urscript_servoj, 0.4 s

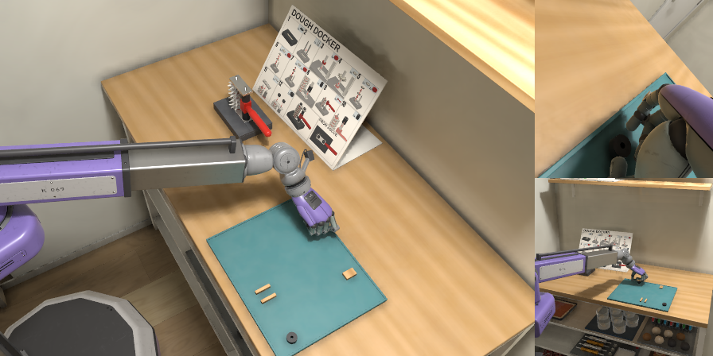R joints 33 81 237 -33 -62 65, 669 -492 18, 0 0 -100, 6 -100 0, 16, tips 17 23 104, 17 72 105, 6 36 87, -9 31 79, -18 33 70. Torso joints 708. Base. Camera 29 -940 1172, 45 44 -78, 70 -71 0
servoj([0.5687, 1.4184, 0.237, -0.5841, -1.0831, 1.1348])
rq_move(210)
set_thumb([0.017, 0.023, 0.104])
set_index([0.017, 0.072, 0.105])
set_middle([0.006, 0.036, 0.087])
set_ring([-0.009, 0.031, 0.079])
set_little([-0.018, 0.033, 0.070])
set_torso([0.708])
set_base([0.000, 0.000, 0.0000])

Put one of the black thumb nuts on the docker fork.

servoj([0.5685, 1.4035, 0.238, -0.5886, -1.0707, 1.1442])
set_index([0.017, 0.072, 0.106])
set_ring([-0.009, 0.031, 0.078])
set_little([-0.017, 0.032, 0.070])
